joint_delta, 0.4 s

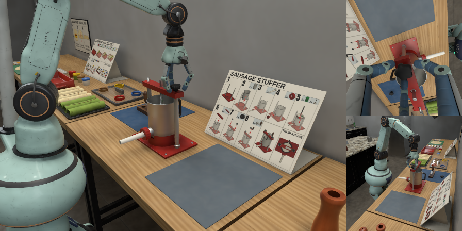R joints 21 8 101 3 64 -153, 411 -154 264, -1 0 -100, -66 76 1, 49, tips 0 -32 146, 28 16 146, -28 16 146. Torso joints 277. Base. Camera -196 -913 566, 57 72 -40, 78 -62 -3

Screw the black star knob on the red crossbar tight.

R501497499500500406501t500500500i500500500m500500500 B500500500
